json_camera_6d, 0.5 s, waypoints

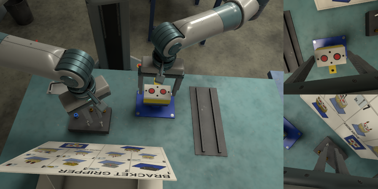R -159 73 686, -4 51 86, -83 46 -31, 22. L 58 -12 763, -3 51 86, -100 -6 0, 112. Base. Camera 756, 3 -51 -86
{"right": {"position": [-0.159, 0.073, 0.686], "rotation": [0.551, 0.727, -0.409, -0.834, 0.458, -0.307], "gripper": 0.022}, "left": {"position": [0.058, -0.012, 0.763], "rotation": [-0.049, 0.858, -0.511, -0.998, -0.060, -0.004], "gripper": 0.112}, "base": [0.000, 0.000, 0.000]}

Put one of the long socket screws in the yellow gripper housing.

{"right": {"position": [-0.150, 0.086, 0.713], "rotation": [0.551, 0.728, -0.409, -0.834, 0.458, -0.308], "gripper": 0.022}, "left": {"position": [0.115, -0.050, 0.742], "rotation": [-0.049, 0.858, -0.511, -0.998, -0.060, -0.005], "gripper": 0.112}, "base": [0.000, 0.000, 0.000]}
